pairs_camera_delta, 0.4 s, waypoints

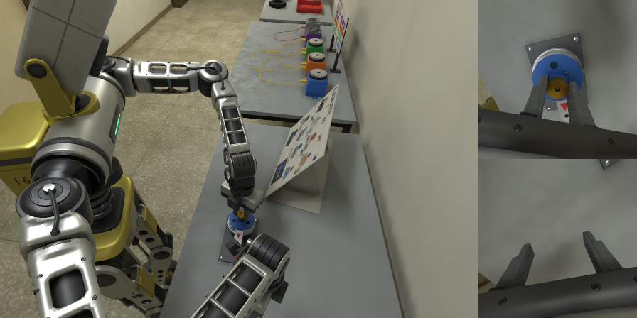R 51 314 613, 0 71 70, 50 -61 62, 70. L 8 164 817, 0 71 70, 82 40 -40, 28. Base. Camera 786, 0 -71 -70

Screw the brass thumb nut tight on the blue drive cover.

R: position x=+0 y=+0 z=+0 | L: position x=+1 y=+0 z=+0 rotation rx=+0.1 ry=+39.1 rz=+38.6 grip=-28 | base forward=+0 left=+0 turn_left=+0.0
